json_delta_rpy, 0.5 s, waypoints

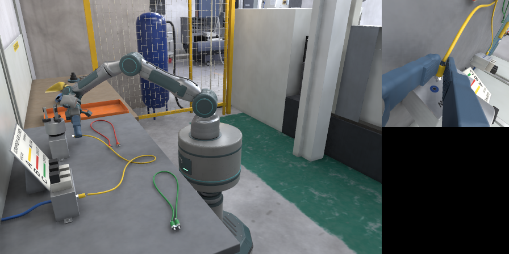R 630 -206 56, 9 79 -61, 3 61 79, 11. Base. Camera 768 1195 618, -44 -81 -38, -88 48 -1

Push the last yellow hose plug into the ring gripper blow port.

{"arm": {"position": {"x": 15.0, "y": -0.5, "z": -0.1}, "grip": 0.00}}
